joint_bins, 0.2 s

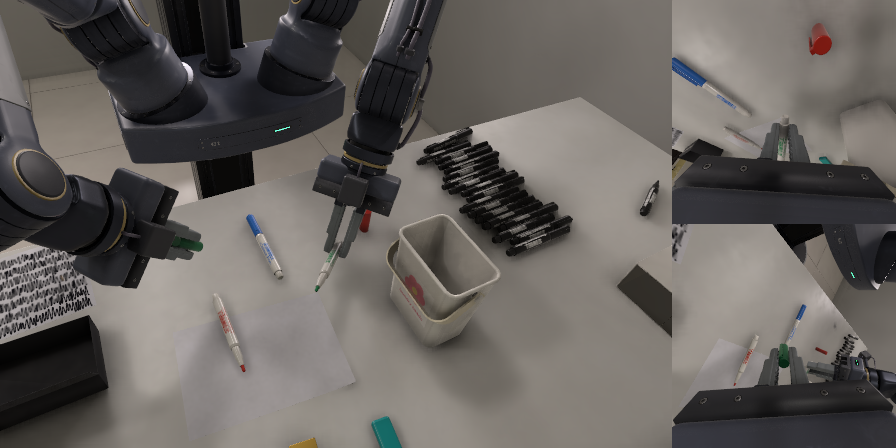R joints 11 42 3 74 9 82 -45, 499 -199 132, -28 54 -79, -50 63 60, 13. L joints -2 46 18 100 -35 22 -3, 529 3 64, 28 -40 -88, 71 70 -9, 13. Torso joints 430. Camera 885 -222 556, -58 36 -73, 45 89 7

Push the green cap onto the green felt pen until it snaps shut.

131 140 131 106 146 144 146 0 149 130 151 130 127 129 95 0 128
